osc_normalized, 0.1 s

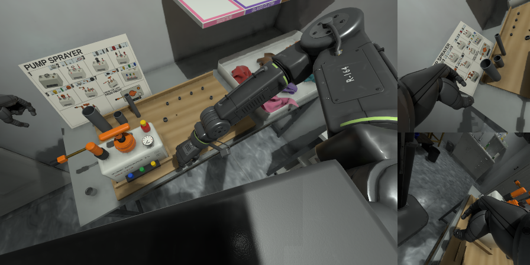R 297 -29 132, 0 0 -100, -25 97 0, 16, tips 13 19 105, 13 59 105, 5 36 62, -8 34 55, -18 33 50. L 514 412 272, 0 0 -100, -95 31 0, 16, tips 13 -19 105, 13 -60 105, 5 -36 62, -8 -34 55, -18 -32 50. Base. Head -15 61. Camera 117 -15 681, 46 -13 -88, -26 -97 0

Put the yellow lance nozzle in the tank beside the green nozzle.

done
